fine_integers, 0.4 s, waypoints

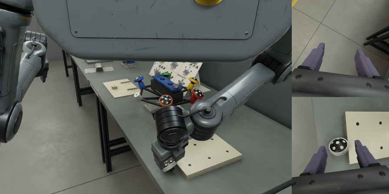R 177 -33 64, 46 -3 -89, 54 -78 31, 65. L 435 527 204, 36 44 -82, 77 -64 0, 70. Base. Camera -373 -10 531, 90 8 -43, 9 -100 0
17710,-3332,6368,27258,9434,6569,6485,43542,52703,20383,-25177,-11717,-7824,7037,0,0,0

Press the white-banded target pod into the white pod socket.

18507,-3262,2968,27271,9605,6618,6485,43672,52716,20373,-25090,-11870,-7811,7037,18,5,2
